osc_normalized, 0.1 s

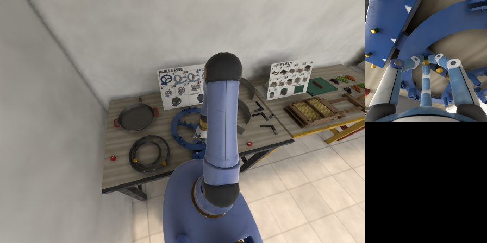R 378 -91 43, 0 -1 -100, 99 14 0, 10, tips 0 -13 146, 12 6 145, -11 7 146. Base. Camera 11 132 808, 57 -15 -81, -25 -97 0

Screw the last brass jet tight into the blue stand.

[0.000, 0.000, 0.000, 0.013, -0.004, -0.156, 0.83, 0.000, 0.000, 0.000, 0.000, 0.000, 0.000, 0.000, 0.000, 0.000, 0.000, 0.000, 0.000]
